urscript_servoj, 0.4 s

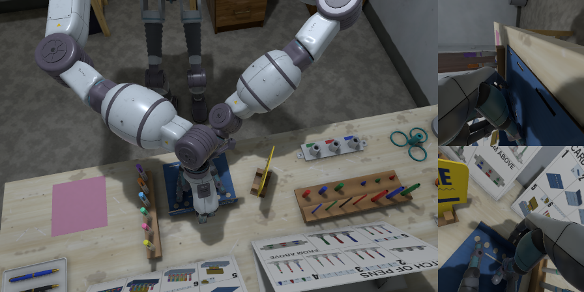R joints 109 3 -84 63 56 -80 46, 863 159 61, -21 -19 -96, 95 20 -25, 41, tips 21 27 153, 30 89 155, 6 89 155. L joints -57 133 55 105 -13 -25 42, 831 152 15, 81 15 -56, -18 98 -1, 84, tips 21 14 152, 22 -127 154, 8 -55 93. Torso joints 398. Base. Camera 1138 203 987, -44 1 -90, 1 100 1
servoj([1.9049, 0.0564, -1.4645, 1.0992, 0.9816, -1.3904, 0.8011]) # right
rq_move(166) # right
set_thumb([0.021, 0.027, 0.153]) # right
set_index([0.030, 0.089, 0.155]) # right
set_middle([0.006, 0.089, 0.155]) # right
servoj([-1.0028, 2.3233, 0.9644, 1.8392, -0.2331, -0.4401, 0.7355]) # left
rq_move(74) # left
set_thumb([0.021, 0.014, 0.152]) # left
set_index([0.022, -0.127, 0.154]) # left
set_middle([0.008, -0.055, 0.093]) # left
set_torso([0.398])
set_base([0.000, 0.000, 0.0000])

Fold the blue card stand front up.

servoj([1.8924, 0.0419, -1.4961, 1.0538, 0.9121, -1.2791, 0.8253]) # right
rq_move(172) # right
set_index([0.029, 0.086, 0.154]) # right
set_middle([0.006, 0.087, 0.155]) # right
servoj([-1.0166, 2.3254, 0.9676, 1.8218, -0.2385, -0.4217, 0.7446]) # left
rq_move(107) # left
set_thumb([0.036, -0.002, 0.156]) # left
set_index([0.028, -0.113, 0.157]) # left
set_base([0.000, 0.000, 0.0001])
